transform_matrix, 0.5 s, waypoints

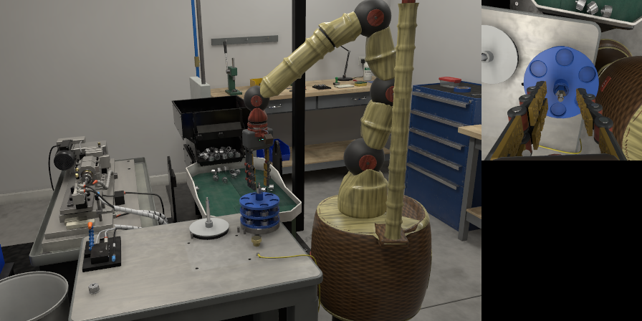R 375 14 165, 0 0 -100, -86 -51 0, 42. Base. Camera 275 1406 690, 11 -95 -31, -99 -10 -4
matrix: 0.508 -0.862 0.003 0.375 -0.862 -0.508 -0.003 0.014 0.004 -0.001 -1.000 0.165; gripper: 0.042
base: 0.000 0.000 0.000

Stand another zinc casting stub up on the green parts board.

matrix: 0.640 -0.763 -0.089 0.380 -0.764 -0.644 0.023 -0.075 -0.075 0.053 -0.996 0.195; gripper: 0.038
